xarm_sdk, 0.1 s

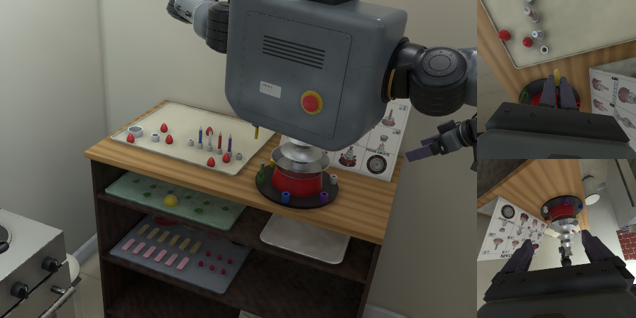R 376 -182 269, 7 76 -64, -100 9 0, 94. L 420 370 154, 0 1 -100, 97 -24 0, 11. Base. Camera -896 -429 861, 73 48 -49, 58 -81 7
right.set_servo_cartesian([376.1, -181.8, 269.0, -179.6, 50.0, -94.8])
right.set_gripper_position(850)
left.set_servo_cartesian([420.0, 370.3, 153.6, -179.8, -0.3, 76.4])
left.set_gripper_position(100)
base.move(0.0, 0.0, 0.0)

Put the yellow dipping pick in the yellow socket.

right.set_servo_cartesian([376.3, -182.0, 269.2, -179.6, 50.0, -94.7])
left.set_servo_cartesian([423.4, 328.4, 142.8, -179.7, 0.0, 73.4])
left.set_gripper_position(0)
base.move(0.1, 0.0, 0.0)
